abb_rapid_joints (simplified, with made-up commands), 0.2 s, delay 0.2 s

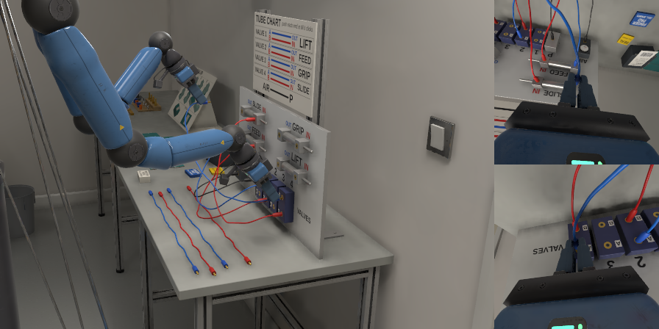R joints -18 20 72 -12 -59 22, 658 -65 125, 57 0 -82, 0 100 0, 11. L joints 13 11 127 8 -104 -9, 545 295 345, 58 0 -82, 0 100 0, 10. Torso joints 821. Base. Camera 30 -1515 734, 34 89 -31, 94 -35 2
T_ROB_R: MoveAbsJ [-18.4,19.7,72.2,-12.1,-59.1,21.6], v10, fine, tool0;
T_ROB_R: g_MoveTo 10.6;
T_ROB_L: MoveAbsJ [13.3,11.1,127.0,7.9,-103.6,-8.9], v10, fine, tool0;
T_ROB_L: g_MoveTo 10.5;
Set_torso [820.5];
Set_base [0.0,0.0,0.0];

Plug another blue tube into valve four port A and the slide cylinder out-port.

T_ROB_R: MoveAbsJ [-17.7,22.5,67.5,-12.1,-56.2,21.3], v100, fine, tool0;
T_ROB_R: g_MoveTo 0.5;
T_ROB_L: MoveAbsJ [13.1,11.4,126.5,7.7,-103.4,-8.9], v10, fine, tool0;
T_ROB_L: g_MoveTo 0.4;
Set_base [-0.3,0.1,0.0];
